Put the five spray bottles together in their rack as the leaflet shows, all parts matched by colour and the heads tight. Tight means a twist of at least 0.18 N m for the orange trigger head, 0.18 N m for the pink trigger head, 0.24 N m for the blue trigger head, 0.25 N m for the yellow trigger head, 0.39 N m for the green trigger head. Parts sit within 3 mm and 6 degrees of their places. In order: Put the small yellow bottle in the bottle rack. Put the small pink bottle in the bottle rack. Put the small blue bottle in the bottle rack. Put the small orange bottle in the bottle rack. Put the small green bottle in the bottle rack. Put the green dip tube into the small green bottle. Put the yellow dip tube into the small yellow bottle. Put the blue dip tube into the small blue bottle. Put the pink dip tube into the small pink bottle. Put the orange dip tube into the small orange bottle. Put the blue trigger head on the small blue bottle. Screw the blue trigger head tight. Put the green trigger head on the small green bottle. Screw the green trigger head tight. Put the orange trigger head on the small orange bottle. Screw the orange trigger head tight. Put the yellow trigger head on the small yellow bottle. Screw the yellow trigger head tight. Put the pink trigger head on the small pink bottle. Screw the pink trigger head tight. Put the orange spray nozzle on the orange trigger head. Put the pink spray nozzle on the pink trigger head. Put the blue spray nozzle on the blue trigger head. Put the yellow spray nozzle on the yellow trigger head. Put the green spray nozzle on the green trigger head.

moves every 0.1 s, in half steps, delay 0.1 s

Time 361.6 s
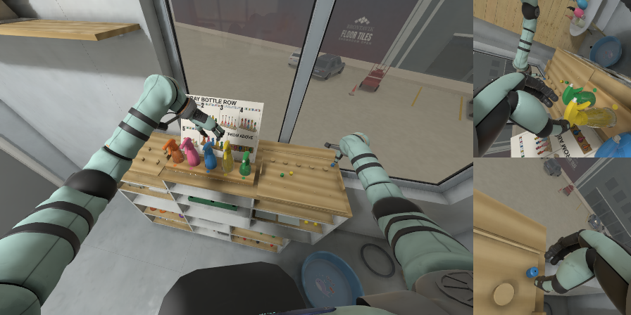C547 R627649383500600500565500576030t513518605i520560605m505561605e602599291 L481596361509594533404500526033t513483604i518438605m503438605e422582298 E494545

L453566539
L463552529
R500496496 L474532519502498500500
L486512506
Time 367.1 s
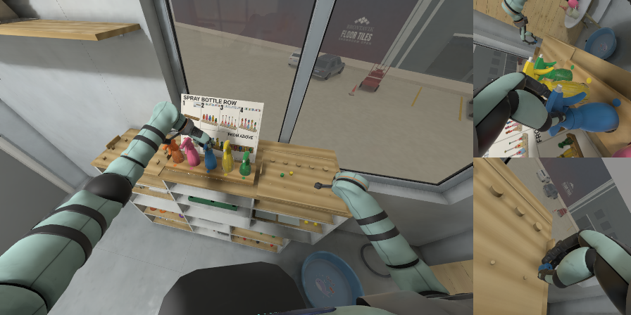C547 R601642334520598508549483586008t513529604i520548605m505550606e608618240 L472620373509594532403500525008t514471604i519451606m501451605e429586298 E494545

R421486458500490488500e466522483 Lt503474488
R410484488500490488500e452528515
R398484511502490490500e441534542
R395482521502490490500t500514495i499494498e433534554
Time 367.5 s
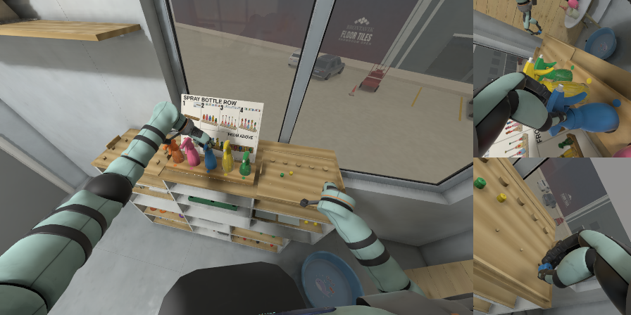C547 R586640327526596511541478588008t513529604i520548605m505550606e601622239 L472620374509594533403500525009t515472604i517450606m504451605e429586299 E494545

R393480523502488488500e429528556 Lt502472487i499521490m500510495
R393480525504488488500e429520556 Lt502471486
R395482523504490490500e429514556 Li499522490
R397480523504488488500e433508556 Lt502470485i498522489m501511495
